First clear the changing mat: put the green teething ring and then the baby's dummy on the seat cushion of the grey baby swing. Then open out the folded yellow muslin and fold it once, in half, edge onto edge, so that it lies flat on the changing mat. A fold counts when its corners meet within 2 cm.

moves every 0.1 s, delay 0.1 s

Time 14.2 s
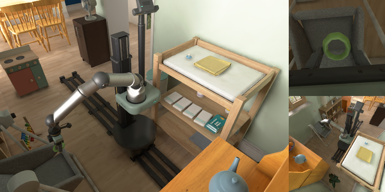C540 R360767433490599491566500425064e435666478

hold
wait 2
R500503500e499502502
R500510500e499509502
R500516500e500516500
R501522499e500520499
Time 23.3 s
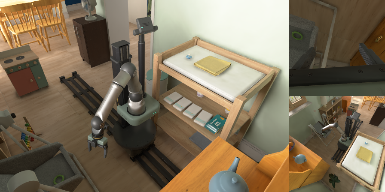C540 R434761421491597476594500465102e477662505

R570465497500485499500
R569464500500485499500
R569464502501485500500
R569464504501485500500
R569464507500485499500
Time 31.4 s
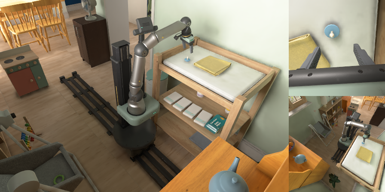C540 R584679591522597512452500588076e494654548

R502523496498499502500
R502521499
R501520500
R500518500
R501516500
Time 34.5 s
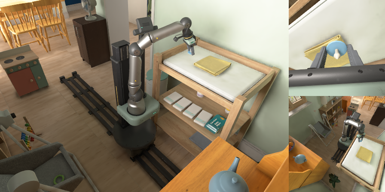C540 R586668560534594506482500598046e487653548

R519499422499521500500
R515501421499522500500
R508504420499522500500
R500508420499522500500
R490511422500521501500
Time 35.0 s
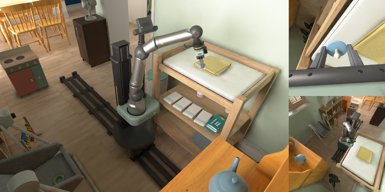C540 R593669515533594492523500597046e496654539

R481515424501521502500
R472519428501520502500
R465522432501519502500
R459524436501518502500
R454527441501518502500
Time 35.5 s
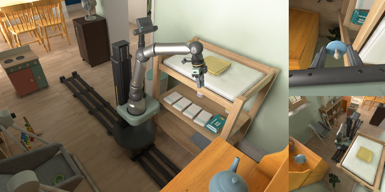C540 R579679474525595483559499581046e495654533

R450530446501518502500
R448532450501518503500
R446534453501518502500
R444537458500517501500
R441539464499517501500
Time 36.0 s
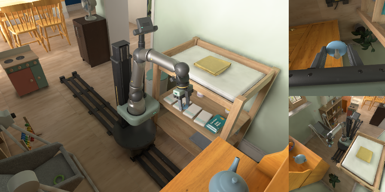C540 R550697445515597479583500556046e491654532

R440540469500516501500
R439542473500516500500
R438544476500516500500
R437543480500515500500
R437544481499515501500
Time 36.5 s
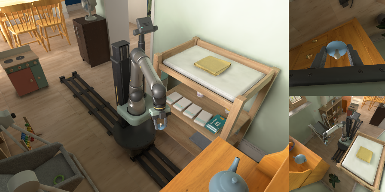C540 R515721430507597476596500528046e487654530

R436543483499516501500
R435543485500516500500
R434543487500515500500
R433542490500515501500
R433541493500515501500
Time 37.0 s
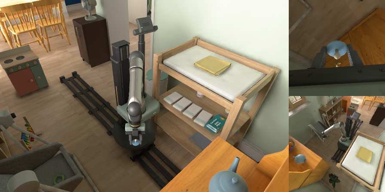C540 R479746421500597475600500498046e485656519

R432541495499515500500
R432540498499515500500
R431538501500515501500
R430536504500515501500
R429534507500515500500
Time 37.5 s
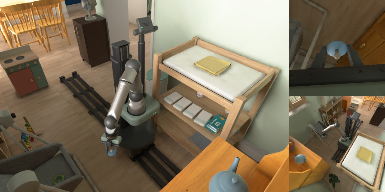C540 R440768420492597476595500469046e478663501

R428532511500514500500
R429530515501512499500
R429527519502511499500
R429524523502511499500
R429521527502510498500
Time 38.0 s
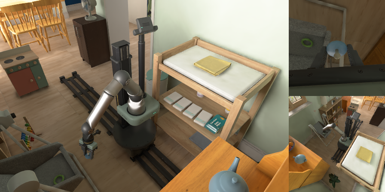C540 R400785429488597481585500447046e458675489

R429519529502510498500
R429519530503510499500
R430518530503510499500
R433517528502510499500
R439516526502509499500
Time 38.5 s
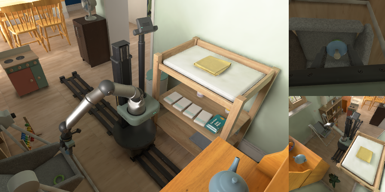C540 R360796445489599488573500431046e433691486

R454512520501506499500
R470507513500504499500
R485503506500502500500
hold
hold
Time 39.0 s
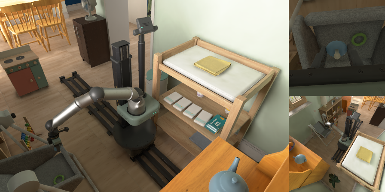C540 R342800453490599491566500425046e422700488

hold
R494509495500500501500
R488520489499500502500
R483531484498500502500
R478536481498501502500
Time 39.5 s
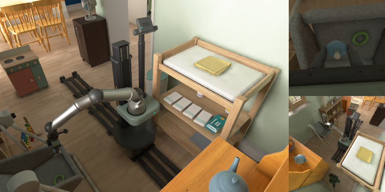C540 R338806450488599490566500425046e418709486

R479540482498501503500
R483539484497500503500
R487533488
R490528492499500501500
R493525493
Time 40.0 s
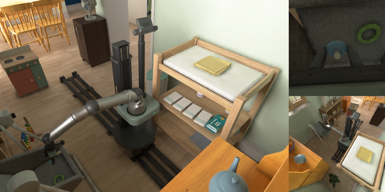C540 R329826442485598487566500425046e411731484

R494526494
R494526495
R495526496
R496524497
R498520498
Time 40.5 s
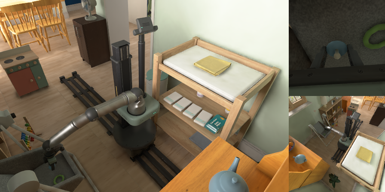C540 R326841439485598487566500425046e407748486

R499511499
hold
hold
hold
R500501500
R500502500
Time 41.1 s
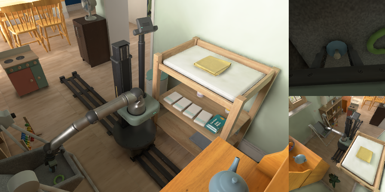C540 R325845438484598487566500425046e407752486

R500504500
R500504500
R500505500
R500504500
R500500500
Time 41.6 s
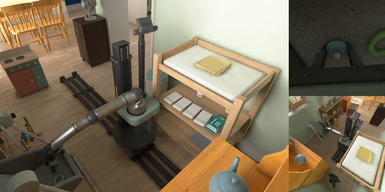C540 R325847438484598487566500425046e407754487

hold
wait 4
R500500500500500500523
R500500501
hold
hold
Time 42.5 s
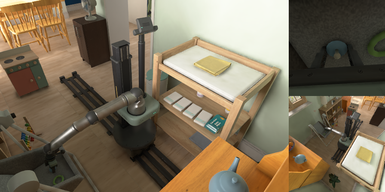C540 R325847439484598487566500425046e407753487

hold
hold
hold
R500493500
R500483500
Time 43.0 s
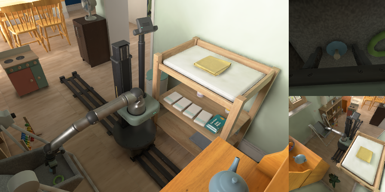C540 R325845439484598487566500425069e407752486

R503471502
R506462505
R509454507
R512452510
R515451514
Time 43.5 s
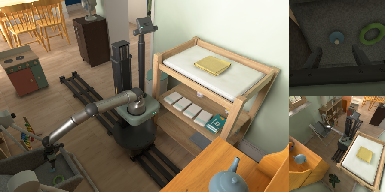C540 R329824442484598486566500425069e412726485

R519454517
R522459519
R524464521
R523472520
R519479517
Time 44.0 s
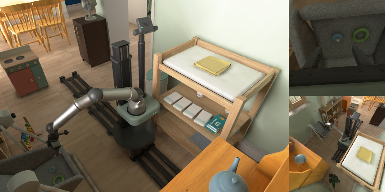C540 R341802452484598486566500425069e422699489

R511489511
R504496504
hold
hold
hold
R500499500
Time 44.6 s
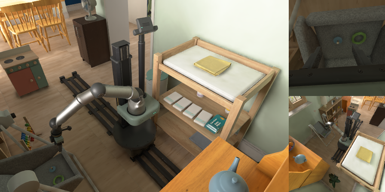C540 R344799455484598487566500425069e425694491

R500496500e501497498
R500492500e501493498
R500489500e500489499
R499486500e500486500
R500483500e500483500
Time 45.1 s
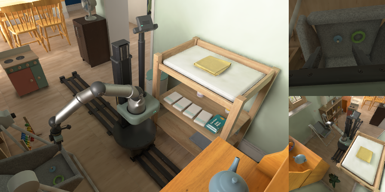C540 R344794455484598487566500425069e425690490

R500480500e500480500
R500477500e501478500
R500474500e501477501
R500477500e501478501
R500480500e500480500
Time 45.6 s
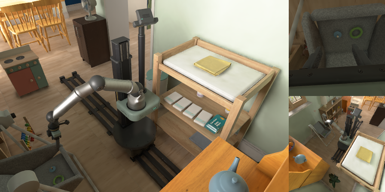C540 R344781455484598487566500425069e426677491

R500481500e500481500
R500480500e500481500
R500482500e500481500
R500481500e500481500
R500481500e500481500
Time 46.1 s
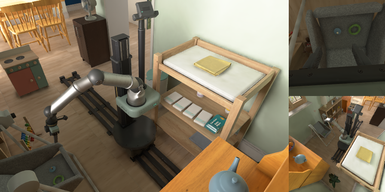C540 R344770455484598487566500425069e426667491

R500481500e500481500
R500483500e500481500
R500481500e500480500
R500480500e500480500
R500480500e500480500
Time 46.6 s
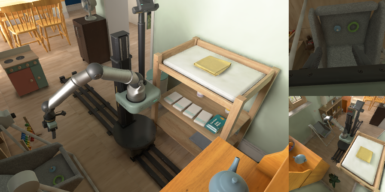C540 R344759455484598487566500425069e426656491

R500479500e500479500
R500478500e501478500
R500479500e500479500
R500479500e500479500
R500480500e500480500
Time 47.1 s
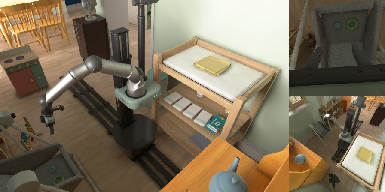C540 R344747455484598487566500425069e426644491

R500481500e500481500
R500482500e500481500
R500480500e500480500
R500479500e500480500
R500481500e500480500
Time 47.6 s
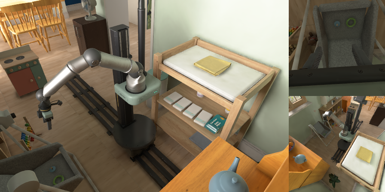C540 R344736455484598487566500425069e426633491

R500480500e500479500
R500480500e500479500
R500479500e500479500
R500479500e500479500
R500479500e500479500
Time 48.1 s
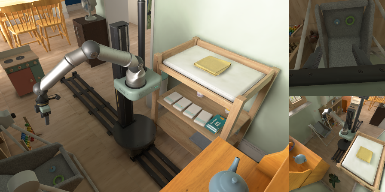C540 R344725455484598487566500425069e426621491

R500478500e500479500
R500479500e500480500
R500481500e500481500
R500482500e500481500
R500483500e499482499
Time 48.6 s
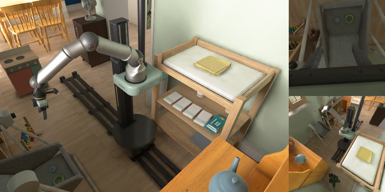C540 R344713455484598487566500425069e426610491

R500486500e498483499
R500490500e499487499
R500493500e500492500
hold
hold
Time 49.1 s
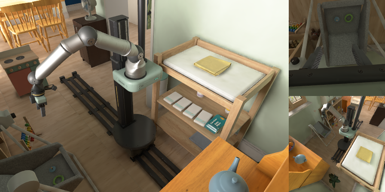C540 R344709455484598487566500425069e425604490

hold
B505500500
B515500500
B528500500
B541500501
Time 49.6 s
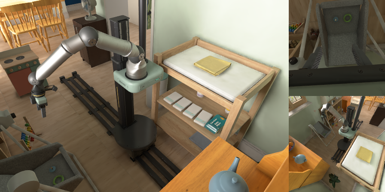C540 R348709450484598487566500425069e429604486

B551500501
B557500500
B559500500
B559500501
B556500501
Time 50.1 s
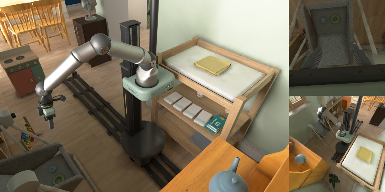C540 R369708426484598487566500425069e450604462

B549500500
B540500500
B528500500
B515500500
hold
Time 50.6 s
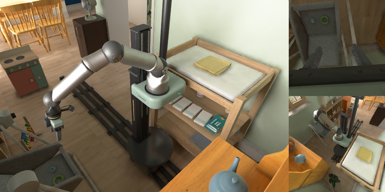C540 R382708411484598487566501425069e463604447

hold
hold
hold
hold
hold
R514496497500498500500
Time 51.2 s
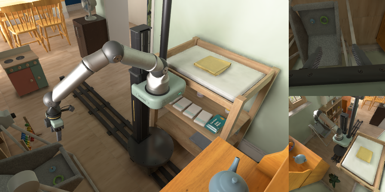C540 R382708411484598487566500425069e463604447

R530492493500496500500
R546487489499494501500
R557484487499493501500
R565481486499492500500
R567481484499491500500
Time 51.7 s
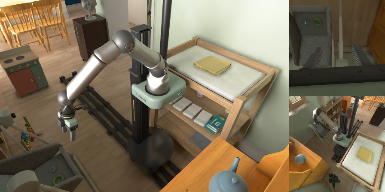C540 R408701405485597483574500433069e480588449

R567481485499491500500
R568481485500491500500
R568481485500491501500
R568482485499491501500
R569482488499491500500
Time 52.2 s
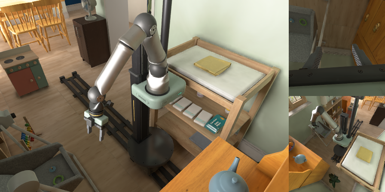C540 R447690396486597479585501448069e503575458

R568483491499490500500
R569484493500487500500
R571484495500485499500
R571485497500483499500
R571486500500483500500
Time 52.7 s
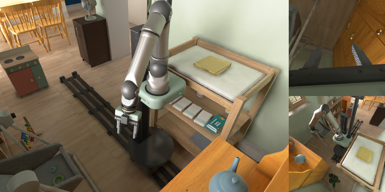C540 R486681393492596475596500471069e517567472

R571487503500483500500
R571487506501482499500
R570486509501482499500
R570486511500482499500
R570486514500481499500
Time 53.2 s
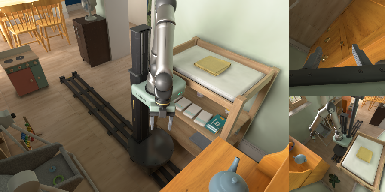C540 R525673397501597474600500505069e522564485

R569486517500480500500
R568485520500480500500
R567485523501481499500
R566486527501481499500
R565486530500480499500
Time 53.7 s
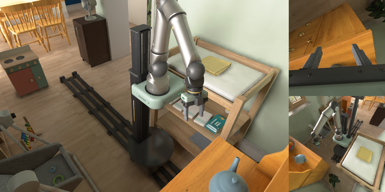C540 R564665409510597477591500542069e524563493

R562486535500480499500
R558488541500480499500
R555489545499479498500
R552489549499479497500
R548490554499480497500
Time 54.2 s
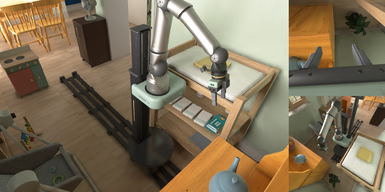C540 R596658433521596481567500574069e524562499

R544492558498480497500
R539493561498480497500
R534493564499479498504
R528494566500479500500
R522495568499478502510
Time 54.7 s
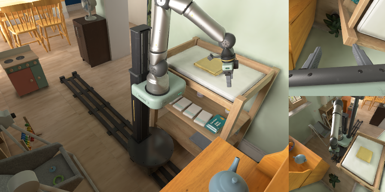C540 R616654467530595489533501594073e522562504

R515496570499477505500
R510497572499477507507
R505498572499477508500
R501499572499477508507
R499498571499478508500
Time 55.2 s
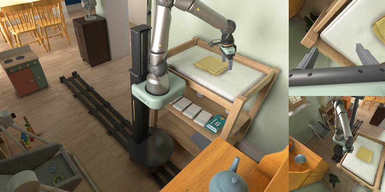C540 R621653508520598497488505599095e525562504

R498498571499478508506
R499499572500478508500
R499499571500478508509
R499498567499479507500
R498498561499481506500
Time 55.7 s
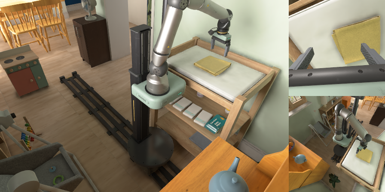C540 R621652547506600500448503585110e544565502

R498499547500485505500
R499500531500490504500
R500500515500495502500
R500500505
hold
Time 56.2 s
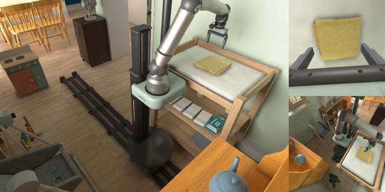C540 R620651562500600500434500575110e555569504

hold
R502513500
R504528501
R505542503
R504551504
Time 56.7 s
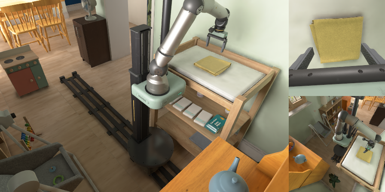C540 R621663563500600500434500575110e561571505

R505553504
R505549503
R504537502e521513502
R502525501e515510501
R501519500
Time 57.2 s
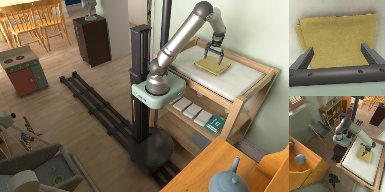C540 R624686564500600500435500576110e574579507

R500516501
R500514501
R500512500
R500507499
hold
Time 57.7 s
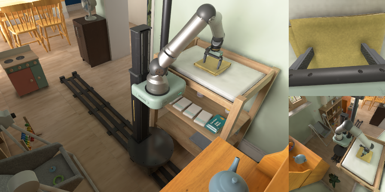C540 R624693565500600500434500576110e577581508

hold
R500501500
hold
R500502500
R500504500
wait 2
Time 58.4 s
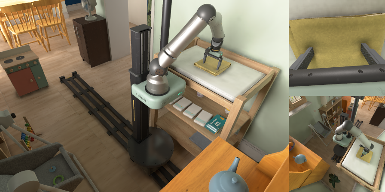C540 R624694565500600500434500576110e577582508

hold
R499502487
R497501474
R496501466
R496501465
R496501464
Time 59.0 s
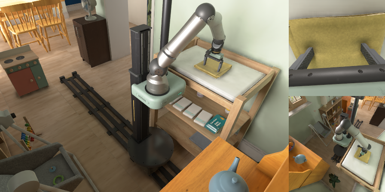C540 R622694554500600500434500575110e573578502

R496501463
R496501463
R496500464
R496500468
R497499475
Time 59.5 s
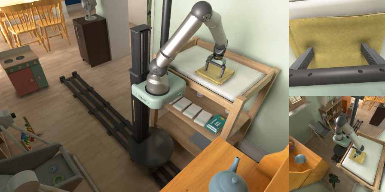C540 R620693534500600500434500575110e565574494

R498491485500500500500
R501481493500500500490
R504474494500500500490
R509471491500500500460
R513468485499500500460
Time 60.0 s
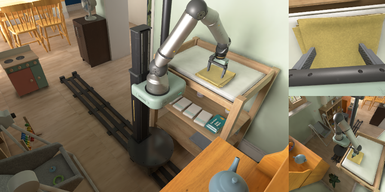C540 R621684527500600501434500575100e557570492

R516467482500500500460
R514473485500500500474
R510481489
R505491495
hold
